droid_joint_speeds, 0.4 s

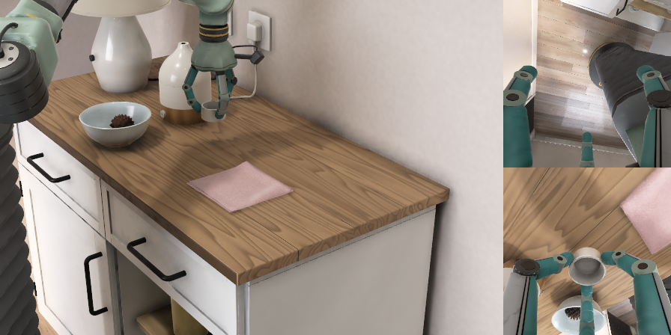R joints 113 -3 126 79 37 77 -54, 534 -428 99, -1 2 -100, -88 48 2, 45, tips 0 -30 146, 26 15 146, -27 15 146. L joints 118 38 -78 124 -99 125 -42, 331 148 298, 0 0 -100, 0 -100 0, 142, tips 0 82 147, 71 -41 147, -71 -41 147. Torso joints 298. Camera -1073 -762 757, 89 14 -44, 15 -99 0

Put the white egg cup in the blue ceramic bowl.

[0.15, -0.24, 0.29, 0.12, -0.11, 0.16, -0.09, 0.79, 0.000, 0.000, 0.000, 0.000, 0.000, 0.000, 0.000, 0.000, 0.000, -0.01, 0.00, 0.00, 0.00, 0.00, 0.00, 0.01, 0.00, 0.000, 0.000, 0.000, 0.000, 0.000, 0.000, 0.000, 0.000, 0.000, 0.003]
